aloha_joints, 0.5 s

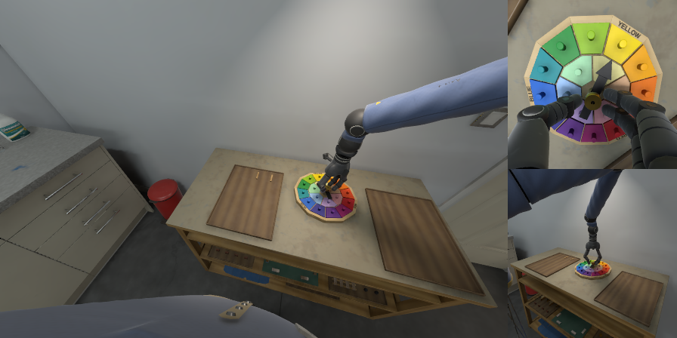R joints 116 21 -138 106 -47 13 -145, 744 -126 75, -1 1 -100, 70 -71 -1, 35, tips 0 -29 177, 15 28 178, -15 28 178. Torso joints 716. Base. Camera 134 24 714, 66 25 -70, 35 -94 0
[2.020, 0.362, -2.417, 1.853, -0.819, 0.235, -2.523, 0.23, 0.000, -0.029, 0.177, 0.015, 0.028, 0.178, -0.015, 0.028, 0.178, 0.716, 0.000, 0.000, 0.000]

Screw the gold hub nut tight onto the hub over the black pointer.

[2.010, 0.371, -2.399, 1.852, -0.837, 0.229, -2.528, 0.16, 0.000, -0.023, 0.177, 0.015, 0.023, 0.178, -0.015, 0.024, 0.178, 0.716, 0.000, 0.000, 0.000]
